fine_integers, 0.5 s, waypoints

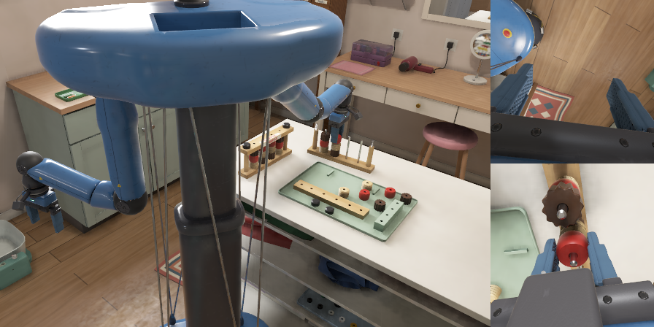R 483 -660 903, 0 0 -100, 64 -77 0, 38. L 220 471 864, 0 0 -100, 64 77 0, 94. Base. Camera -1007 152 1768, 82 -23 -52, -26 -97 2
48293,-66039,90278,29536,10679,-30,3828,21966,47133,86397,10760,29493,-7,9400,0,0,0

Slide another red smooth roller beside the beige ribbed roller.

48370,-65909,89674,29523,10673,-18,5428,21945,47178,86376,10759,29490,-14,9400,-7,12,2
